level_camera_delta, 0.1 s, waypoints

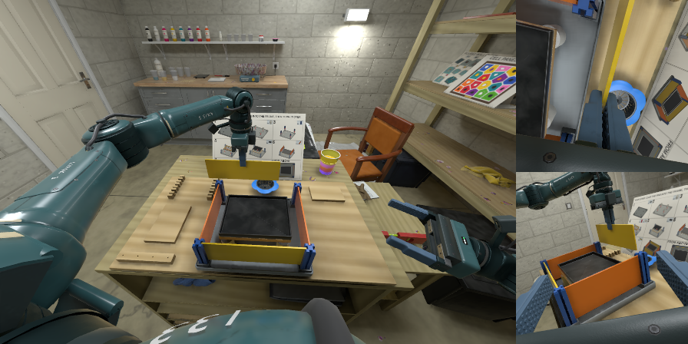R 312 329 239, -84 -7 53, 53 0 85, 110. L -53 346 498, 0 100 0, 5 0 100, 3. Base. Head 18 38. Camera 531, 0 62 79, 100 0 0

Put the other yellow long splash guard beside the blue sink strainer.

R500500500500500499500 L554469499500500500497 B501500500 E497500
